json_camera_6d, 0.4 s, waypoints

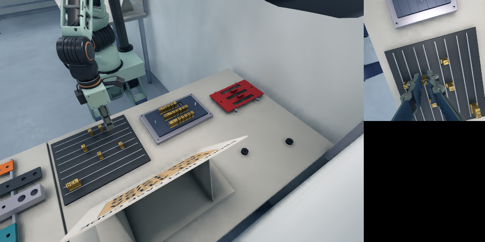R -269 7 686, -1 66 75, 54 64 -55, 13. Base. Camera 618, 1 -65 -76
{"arm": {"position": [-0.269, 0.007, 0.686], "rotation": [0.839, -0.405, 0.363, 0.544, 0.636, -0.547], "gripper": 0.013}, "base": [0.000, 0.000, 0.000]}

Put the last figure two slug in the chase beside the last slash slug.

{"arm": {"position": [-0.185, -0.036, 0.723], "rotation": [0.839, -0.405, 0.363, 0.544, 0.636, -0.547], "gripper": 0.011}, "base": [0.000, 0.000, 0.000]}
